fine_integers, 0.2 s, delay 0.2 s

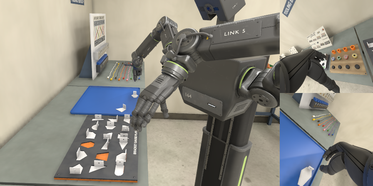R -58 -735 126, 0 0 -100, -58 -81 0, 20, tips 12 22 105, 20 56 106, 5 55 106, -8 34 55, -18 32 50. L 459 116 324, 0 0 -100, -100 0 0, 81, tips 13 10 103, 18 -89 104, 3 -90 105, -11 -90 102, -24 -88 86. Base. Camera 756 485 571, -54 -77 -35, -82 56 4
-5787,-73544,12616,-29874,9582,19,2046,1219,2247,10462,1977,5563,10557,548,5543,10585,-813,3406,5511,-1791,3238,4983,45900,11604,32426,22234,-22172,-21,8060,1261,1034,10330,1774,-8904,10425,332,-8954,10525,-1055,-9011,10210,-2366,-8788,8574,0,0,0

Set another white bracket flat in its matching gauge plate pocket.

-5770,-73478,8326,-29922,9594,13,2038,1190,2262,10463,1980,5508,10553,549,5547,10582,-815,3405,5513,-1771,3259,4921,45887,11583,32435,22236,-22172,-7,8060,1261,1034,10330,1774,-8904,10425,332,-8954,10525,-1055,-9011,10210,-2366,-8788,8574,0,10,2
